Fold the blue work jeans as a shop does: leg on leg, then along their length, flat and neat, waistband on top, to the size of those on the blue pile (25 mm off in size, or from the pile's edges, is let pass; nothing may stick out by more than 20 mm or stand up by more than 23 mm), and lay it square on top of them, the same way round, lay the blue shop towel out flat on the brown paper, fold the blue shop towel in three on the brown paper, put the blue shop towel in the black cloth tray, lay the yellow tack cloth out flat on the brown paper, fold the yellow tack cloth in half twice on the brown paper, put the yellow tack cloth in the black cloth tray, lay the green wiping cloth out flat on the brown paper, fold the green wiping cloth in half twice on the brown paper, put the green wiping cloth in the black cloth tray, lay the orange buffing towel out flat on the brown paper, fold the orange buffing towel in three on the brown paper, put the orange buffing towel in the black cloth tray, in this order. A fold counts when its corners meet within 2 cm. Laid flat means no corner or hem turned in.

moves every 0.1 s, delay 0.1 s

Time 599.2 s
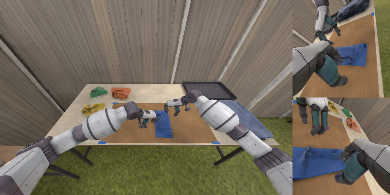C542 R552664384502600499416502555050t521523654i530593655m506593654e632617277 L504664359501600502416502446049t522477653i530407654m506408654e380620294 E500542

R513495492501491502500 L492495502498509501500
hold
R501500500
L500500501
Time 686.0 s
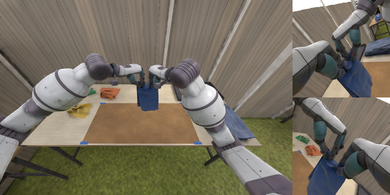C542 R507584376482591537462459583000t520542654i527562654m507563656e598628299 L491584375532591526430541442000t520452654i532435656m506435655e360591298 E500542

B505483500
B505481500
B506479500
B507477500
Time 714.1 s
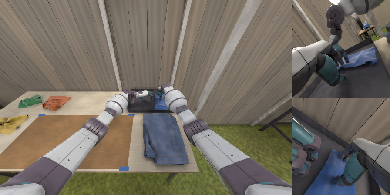C542 R537682456500600503501497600068t521514654i530602655m506602655e565621317 L505674437551584519422554470036t521470653i530414654m506413654e426621317 E500542

R498485499 L462474490499496503500
R499489500502501500500 L463478489498496503500
R500494501503503500500e504502497 L464481488498497502500
R500497502504505499500 L463480488498497502500
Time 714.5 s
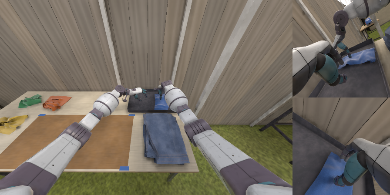C542 R537676457500600505501495600069t521513654i530602655m506602655e567622317 L489664433545587521421549464036t521470653i530414654m506413654e406621311 E500542

R499496503505506499500 L462479486499496502500e459491484
R498499501506506499500 L461481484499496502500
R497498502506505499500 L461481484498497502500
R497496503506505499500 L462479486498497502500
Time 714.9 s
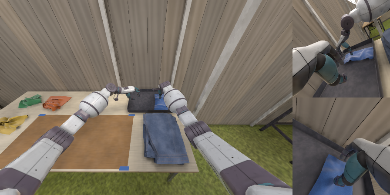C542 R537675458502599512509488599069t521513654i530602655m506602655e566624315 L472655427540589522421546459036t521470653i530414654m506413654e388618303 E500542

R498497503506506499500 L463480487498497502500
R498500501506506499500 L463483486498497502500
R497499502506507499500 L464483487498496502500e469485484
R496498503507509498500 L470485488498496502500
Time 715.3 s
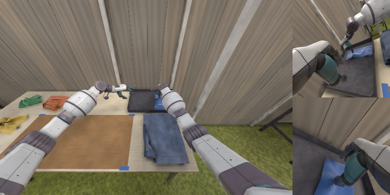C542 R536674459504598520518479596069t521513654i530602655m506602655e564627312 L455647420536591522422542454036t521470653i530414654m506413654e374613295 E500542

R495499504507512496500 L477490488499497502500
R494501504507513496500 L481494488499497501500
R494501504508514496500 L481493489499496501500
R494502504508514495500 L482493488498496501500
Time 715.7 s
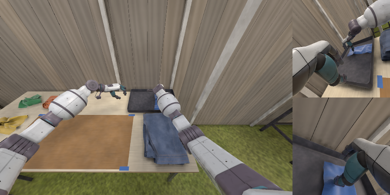C542 R534673461511595529532469589069t521513654i530602655m506602655e557629312 L444641415532592522424539449036t521470653i530414654m506413654e364608288 E500542

R494501504508514495500 L482493488498497501500
R494501505508514495500 L482493488499497502500
R493502505507514495500 L483494488499496502500
R493501505507515495500e474475519 L482494489498496501500
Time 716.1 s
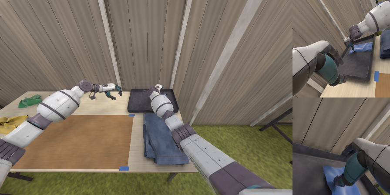C542 R532673463524590536547457577069t521513654i530602655m506602655e547626314 L436638410529593522426536444036t521470653i530414654m506413654e356604282 E500542

R494500505507513495500 L483494490499497501500
R498499503504508497500 L490496495
R500501500
L501500500499500500500
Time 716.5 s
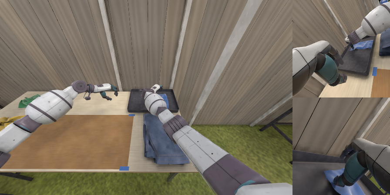C542 R531673465535585539557447563069t521513654i530602655m506602655e538617321 L429636406526594523428534440036t521470653i530414654m506413654e351600277 E500542

hold
hold
hold
hold
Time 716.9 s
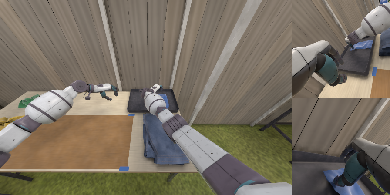C542 R531673465535585539557447563069t521513654i530602655m506602655e537617321 L429636406526594522428534439036t521470653i530414654m506413654e351600277 E500542

R499499499
L500500500
R500500499
hold
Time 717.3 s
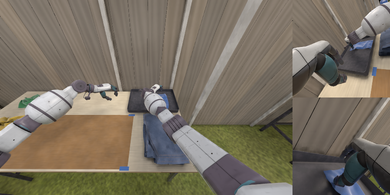C542 R531673465535585539557447563069t521513654i530602655m506602655e537617320 L429636406526594522428534439036t521470653i530414654m506413654e351600277 E500542

hold
hold
R490496488501500499500e512509494
R480493476
R475493470 L500500499
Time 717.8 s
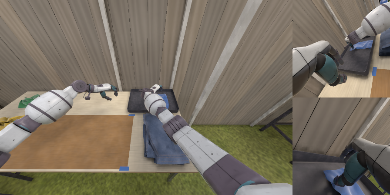C542 R529672463536585540557447562069t521513654i530602655m506602655e540619319 L429636406526594522428534439036t521470653i530414654m506413654e351600277 E500542

R477492473500500499500
R485494484e503509492
hold
R500501501
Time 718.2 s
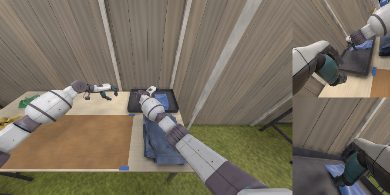C542 R520669453537584540556446562069t521513654i530602655m506602655e542627313 L429636406526594522428534440036t521470653i530414654m506413654e351600277 E500542

hold
hold
hold
hold
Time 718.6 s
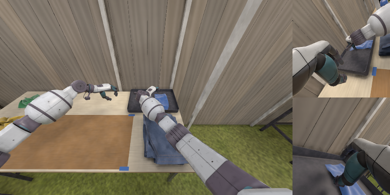C542 R520669453537584540556446562069t521513654i530602655m506602655e542627313 L429636406526594522428534439036t521470653i530414654m506413654e351600277 E500542

R500499500
hold
hold
hold
